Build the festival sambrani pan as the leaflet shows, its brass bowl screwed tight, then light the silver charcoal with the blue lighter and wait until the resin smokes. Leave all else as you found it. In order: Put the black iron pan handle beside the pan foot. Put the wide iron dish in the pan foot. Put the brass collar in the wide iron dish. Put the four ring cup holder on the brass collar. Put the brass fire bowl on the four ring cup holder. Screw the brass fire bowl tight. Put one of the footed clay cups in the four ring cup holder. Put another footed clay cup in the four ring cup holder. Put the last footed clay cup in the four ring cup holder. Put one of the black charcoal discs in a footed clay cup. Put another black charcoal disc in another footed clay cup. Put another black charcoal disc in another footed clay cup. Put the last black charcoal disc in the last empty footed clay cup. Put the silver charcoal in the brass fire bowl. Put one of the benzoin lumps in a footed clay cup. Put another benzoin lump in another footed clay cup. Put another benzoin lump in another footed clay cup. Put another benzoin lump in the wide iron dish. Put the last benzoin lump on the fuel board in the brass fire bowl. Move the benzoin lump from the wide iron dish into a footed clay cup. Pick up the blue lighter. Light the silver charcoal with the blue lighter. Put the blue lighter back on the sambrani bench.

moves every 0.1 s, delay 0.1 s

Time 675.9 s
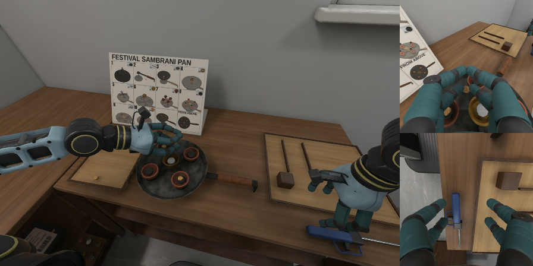C545 R575597286500600501517499599065t519459632i519541631m481541631r481459631e625561231 L483588331580546539544501410000t519507630i519493630m481488632r481513632e376551265 E512545

L531508495501506500500
L520513496
L510516497
L504515498
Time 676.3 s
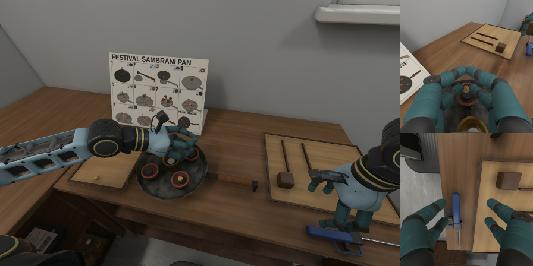C545 R575597286500600501517499599065t519459632i519541631m481541631r481459631e625561231 L492591329582546535538501408000t519507630i519493630m481488632r481513632e380565273 E512545

L501511499
L500506499
hold
hold
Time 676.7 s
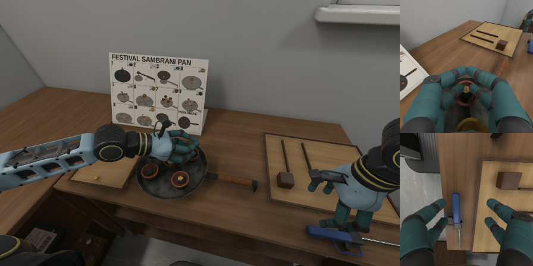C545 R575597286500600501517499599065t519459632i519541631m481541631r481459631e625561231 L493594329582546534538501408000t519507630i519493630m481488632r481513632e380567274 E512545

hold
L500501499
L500502499
L500503499
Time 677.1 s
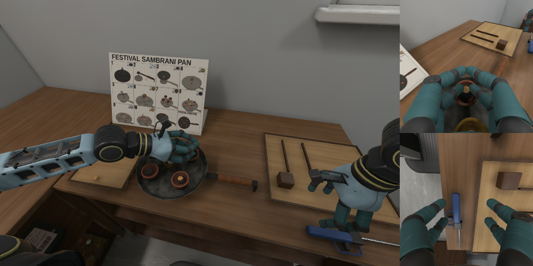C545 R575597286500600501517499599065t519459632i519541631m481541631r481459631e625561231 L493595329582546534538501408000t519507630i519493630m481488632r481513632e380567274 E512545

hold
L500502499
hold
hold
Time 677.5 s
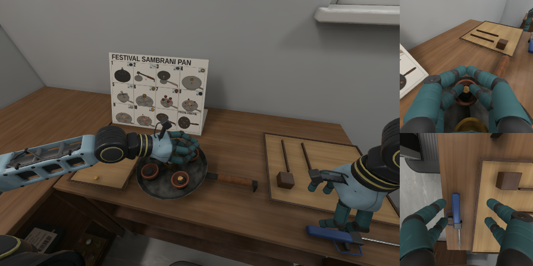C545 R575597286500600501517499599065t519459632i519541631m481541631r481459631e625561231 L493595329582546534538501408000t519507630i519493630m481488632r481513632e381567274 E512545

hold
Lt500499500i500502499r500495498
Lt500501500i500499499m500502498r500497498
Lt500506500i500494500m500498499r500501499
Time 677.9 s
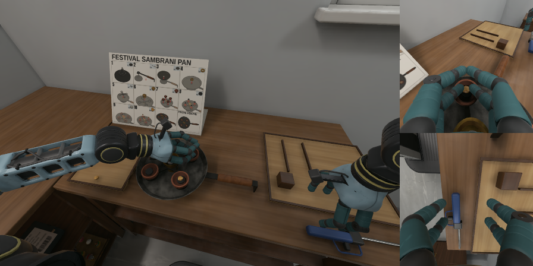C545 R575597286500600501517499599065t519459632i519541631m481541631r481459631e625561231 L493596329582546534538501408000t519507631i519493630m481488632r481512632e381568274 E512545

Lt500509501i500491501m500496500r500504500
Lt500508501i500492501m500496500r500504500
hold
Lt500502500i500497500
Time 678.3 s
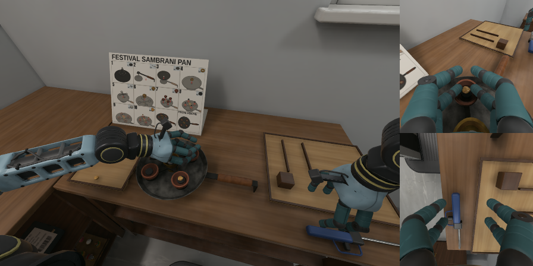C545 R575597286500600501517499599065t519459632i519541631m481541631r481459631e625561231 L493595329582546534538501408015t519516631i519485631m481484631r481516631e381568274 E512545

hold
hold
hold
hold
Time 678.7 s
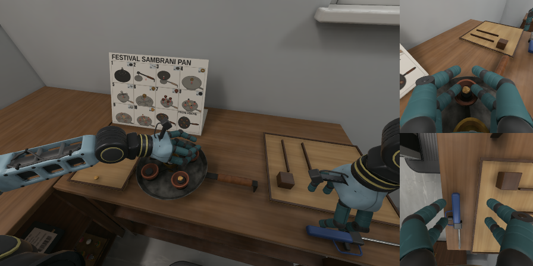C545 R575597286500600501517499599065t519459632i519541631m481541631r481459631e625561231 L493595329582546534538501408017t519516631i519483631m481483631r481516631e381567274 E512545

hold
L500499499
L500493499
L498486499
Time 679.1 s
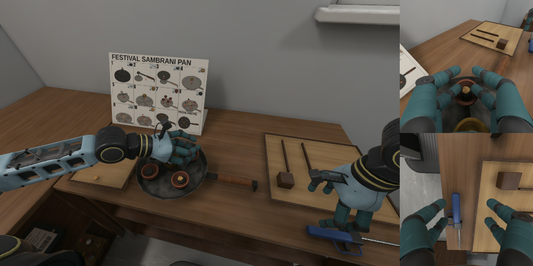C545 R575597286500600501517499599065t519459632i519541631m481541631r481459631e625561231 L493595329582546534538501408017t519516631i519483631m481483631r481517631e381567274 E512545

L489479498
L478477496500499500500
L465483494
L455491494499499500500
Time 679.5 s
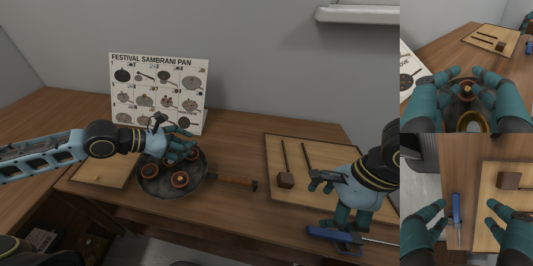C545 R575597286500600501517499599065t519459632i519541631m481541631r481459631e625561231 L489589329582546535538501408017t519517631i519483631m481483631r481517631e379562272 E512545

L449496496499498501500
L446497498500497501500
L444498499500496500500
L443498498
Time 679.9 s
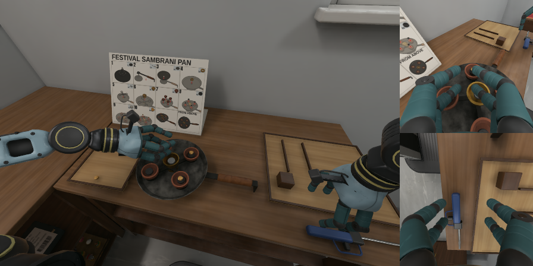C545 R575597286500600501517499599065t519459632i519541631m481541631r481459631e625561231 L470588327580548536541501409017t519517631i519483631m481483631r481517631e375541254 E512545

L443497496500497499500e499500453
L444497495500497500500e500507454
L445500494500495500500e502511455
L446505492500492500500e504514455
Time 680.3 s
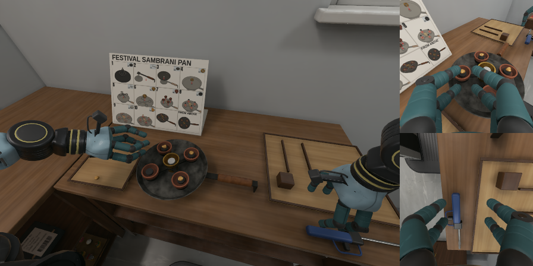C545 R575597286500600501517499599065t519459632i519541631m481541631r481459631e625561231 L452588326579547540545501411017t519517631i519483631m481483631r481517631e375542238 E512545

L447509490500487501500e508514453
L449512488499484501500e511514451
L450514487499481501500
L450515487499480501500
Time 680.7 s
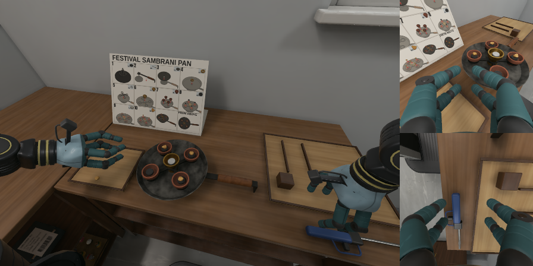C545 R575598286500600501517499599065t519459632i519541631m481541631r481459631e625561231 L436591324572547550556501417017t519517631i519483631m481483631r481517631e377546227 E512545

L452516487499479501500
L455517487499480501500
L463524488499483501500
L472531490499486501500
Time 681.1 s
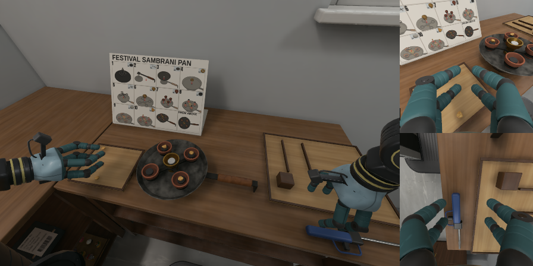C545 R575597286500600501517499599065t519459632i519541631m481541631r481459631e625561231 L419597320557548566575501434017t519517631i519483631m481483631r481517631e384547211 E512545

L481533492500489501500
L487531493500492500500
L492524494500494500500
L495517496499496500500
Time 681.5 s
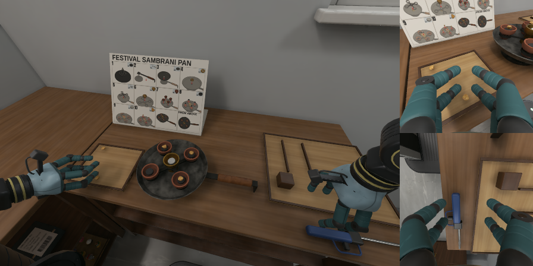C545 R575597286500600501517499599065t519459632i519541631m481541631r481459631e625561231 L414606318550548572582501442017t519517631i519483631m481483631r481517631e385550208 E512545

hold
L499504499
hold
hold
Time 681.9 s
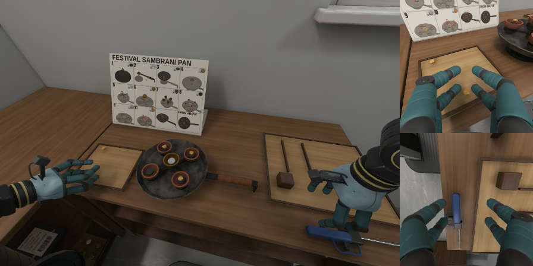C545 R575597286500600501517499599065t519459632i519541631m481541631r481459631e625561231 L413610318548549573583501444017t519517631i519483631m481483631r481517631e385552208 E512545

hold
L500501499t500502500i500498500m500498500r500502500
L501504499
L501507500
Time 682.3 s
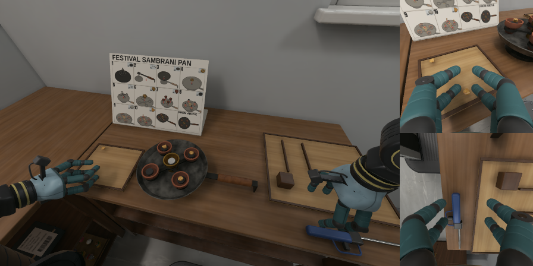C545 R575597286500600501517499599065t519459632i519541631m481541631r481459631e625561231 L413610318548549573583501444020t519518631i519482631m481482631r481518631e385552208 E512545

L501510500
L501510500
L501509500
L501506500
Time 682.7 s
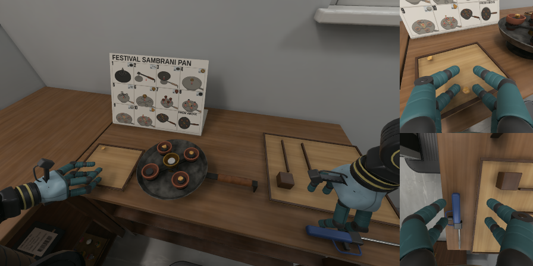C545 R575597286500600501517499599065t519459632i519541631m481541631r481459631e625561231 L413613318548549573583501444021t519518631i519481631m481482631r481519631e385553209 E512545

L501504500
hold
hold
hold
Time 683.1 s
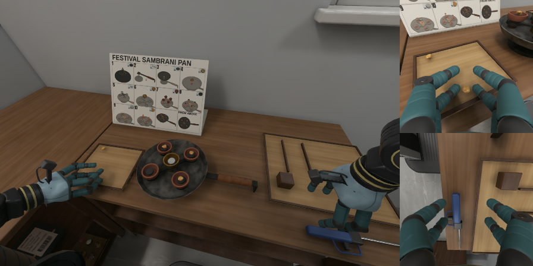C545 R575597286500600501517499599065t519459632i519541631m481541631r481459631e625561231 L413614318548549573583501444021t519518631i519481631m481481631r481519631e384554209 E512545

hold
hold
hold
L500500499
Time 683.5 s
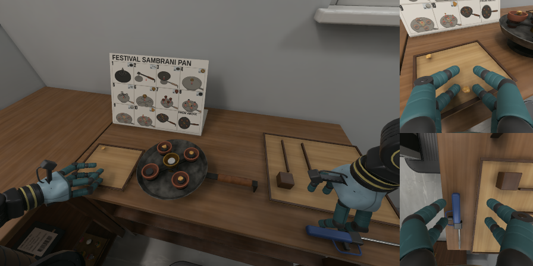C545 R575597286500600501517499599065t519459632i519541631m481541631r481459631e625561231 L413614318548549573583501444021t519518631i519481631m481481631r481519631e384554209 E512545

hold
L500501500
hold
hold
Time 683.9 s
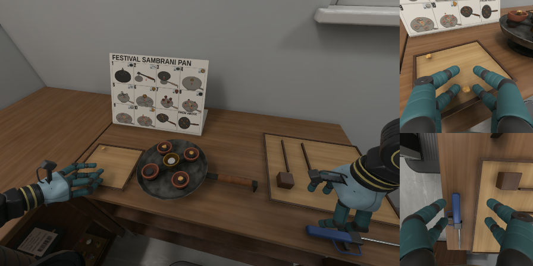C545 R575597286500600501517499599065t519459632i519541631m481541631r481459631e625561231 L413615318548549573583501444021t519518631i519481631m481482631r481519631e384554209 E512545

hold
hold
hold
hold
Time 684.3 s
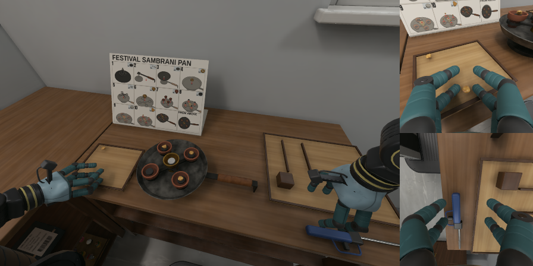C545 R575597286500600501517499599065t519459632i519541631m481541631r481459631e625561232 L413615318548549573583501444021t519518631i519481631m481482631r481519631e384555210 E512545

Lt500494500i500505500m500505500r500495500
hold
Lt500494500i500505500m500505500r500494500
Lt500494500i500505500m500505500r500494500
